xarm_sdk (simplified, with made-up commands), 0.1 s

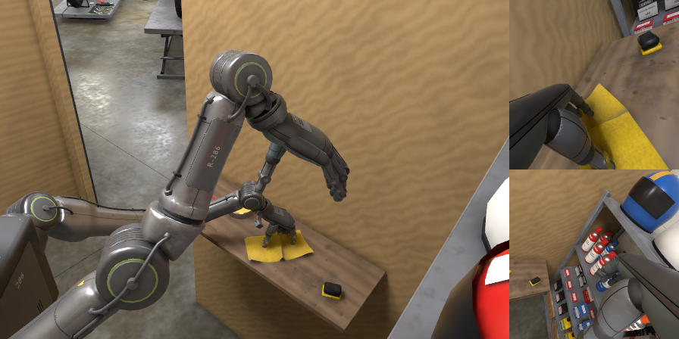R 709 14 630, 0 0 -100, 100 0 0, 114, tips 18 -13 147, 25 124 148, 5 125 149, -15 125 145, -33 123 122. L 798 445 19, -1 1 -100, -100 -6 1, 58, tips 19 -3 151, 17 -107 151, 7 -52 79, -12 -48 71, -25 -48 64. Camera 550 -547 1081, 11 80 -59, 99 -10 6
right.set_servo_cartesian([708.8, 14.4, 630.4, -179.9, 0.1, 90.0])
right.set_gripper_position(850)
right.move_thumb(17.7, -12.7, 147.0)
right.move_index(25.1, 124.1, 148.4)
right.move_middle(4.7, 124.6, 149.1)
right.move_ring(-14.9, 125.1, 144.7)
right.move_little(-33.4, 122.9, 122.4)
left.set_servo_cartesian([798.3, 445.3, 19.4, 179.6, 0.5, -86.8])
left.set_gripper_position(435)
left.move_thumb(19.1, -3.3, 150.9)
left.move_index(16.6, -106.7, 151.3)
left.move_middle(7.3, -52.3, 78.8)
left.move_ring(-11.6, -48.3, 70.9)
left.move_little(-25.3, -48.1, 63.9)

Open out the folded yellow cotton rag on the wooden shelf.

right.set_servo_cartesian([709.9, 14.5, 630.0, -179.9, 0.2, 90.0])
left.set_servo_cartesian([797.1, 444.6, 12.8, 178.9, 0.4, -99.3])
left.set_gripper_position(491)
left.move_thumb(17.7, 2.6, 148.8)
left.move_index(18.1, -111.9, 150.3)
left.move_middle(7.2, -52.3, 77.4)
left.move_ring(-11.7, -48.9, 69.0)
left.move_little(-25.0, -48.6, 62.8)
